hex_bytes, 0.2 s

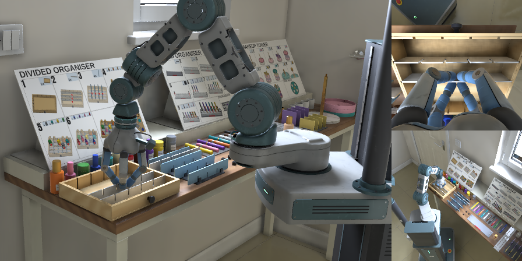R -172 546 1308, -3 100 2, -99 -3 -11, 10, tips 0 -15 156, 15 0 157, 0 14 157, -14 0 157. Base. Camera 589, 1 29 96, 100 -5 0

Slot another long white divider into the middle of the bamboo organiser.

8008017DC800800800ED780080080080080080080080E804800800800800800800
